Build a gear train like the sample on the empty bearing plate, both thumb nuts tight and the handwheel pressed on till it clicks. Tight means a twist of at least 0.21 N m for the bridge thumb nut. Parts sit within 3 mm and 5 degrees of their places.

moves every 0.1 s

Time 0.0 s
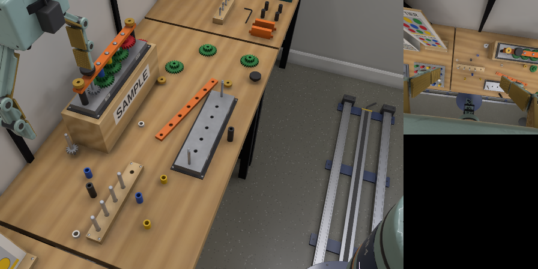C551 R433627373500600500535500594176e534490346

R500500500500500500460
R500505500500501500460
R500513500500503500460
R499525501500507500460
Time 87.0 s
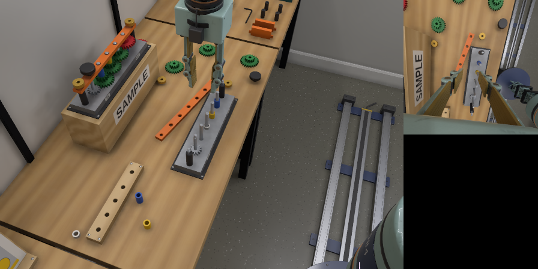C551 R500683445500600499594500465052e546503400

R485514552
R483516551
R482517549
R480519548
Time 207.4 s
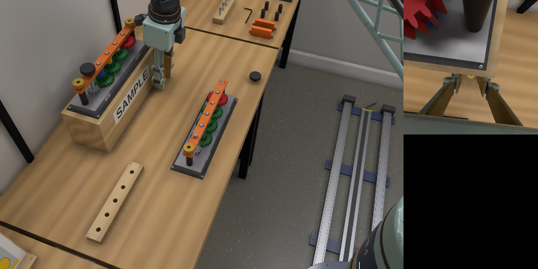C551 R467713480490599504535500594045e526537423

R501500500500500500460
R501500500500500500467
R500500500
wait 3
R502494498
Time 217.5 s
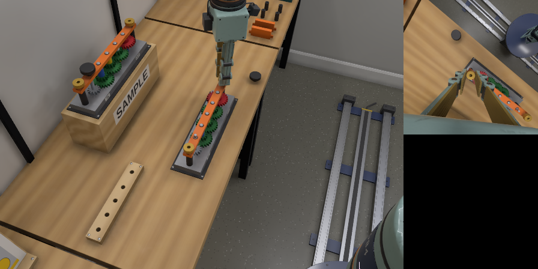C551 R514691460500600500510500400027e552506411

R500501500500541500500
R500501500500541500500
R500501500500541500500
R500501500500538501514
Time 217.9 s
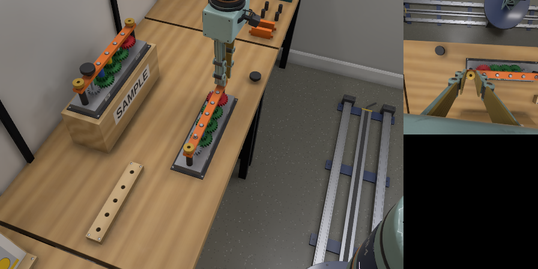C551 R514691460500600500457500410027e552506411

R500501500500524500510
R500501500500509500500
hold
hold
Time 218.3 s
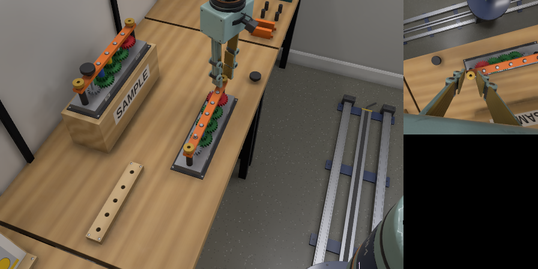C551 R514692460500600500432500427037e552507411

hold
hold
hold
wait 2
R500500500500483500500
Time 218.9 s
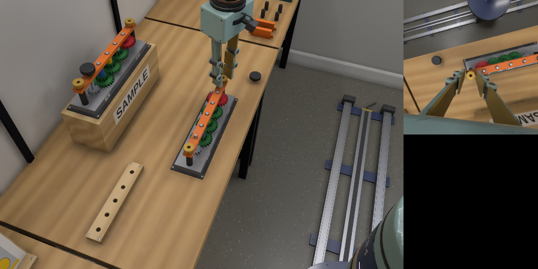C551 R514692460500600500433500426037e552506411

R500500500500465500500
R500500500500458500500
R500500500500458500500
R500500500500459500500
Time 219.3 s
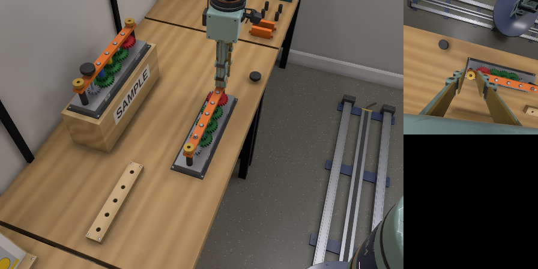C551 R514692460500600500483500402037e552506411

R500500500500459500500
R500500500500459500500
R500500500500459500500
R500500500500459500500
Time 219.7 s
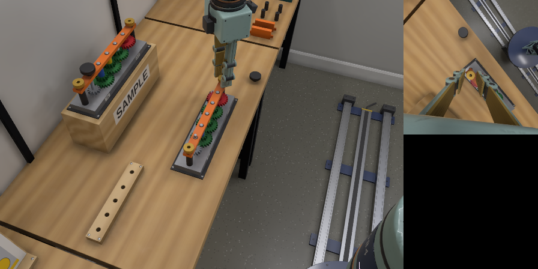C551 R514692460500600500536500407037e552506411

R500500500500458500500
R500500500500458500500
R500500500500459500500
R500500500500459500500
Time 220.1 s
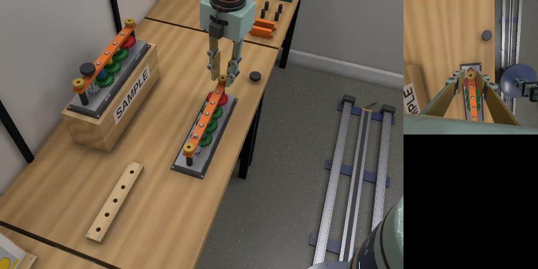C551 R514692460500600500588500452037e552507411

R500500500500459500500
R500500500500459500500
R500500500500459500500
R500500500501459500500
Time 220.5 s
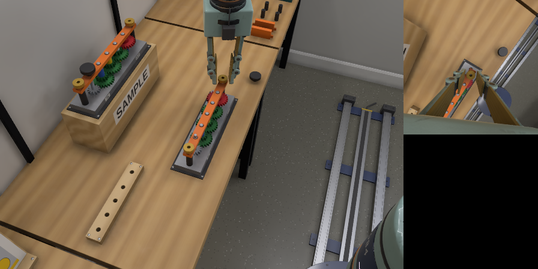C551 R514692460500600500599500512037e552507411

R500500500501459500500
R500499500500459500500
R500500500500459500500
R500500500500459500500
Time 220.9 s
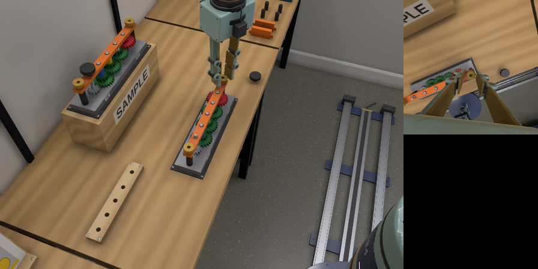C551 R514691460500600500578500562037e552506411

R500500500500459500500
R500500501500459500500
R500500500500458500500
R500500500500459500500
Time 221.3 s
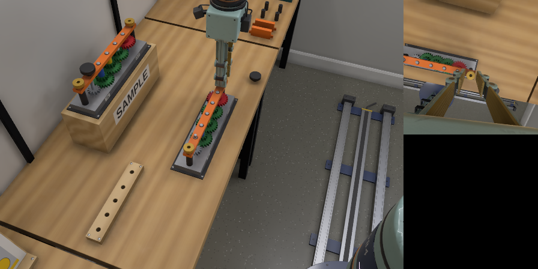C551 R514691460499600500527500596037e552507411

R500500500501459500500
R501500500501459500500
R500500500500459500500
R500500500500459500500
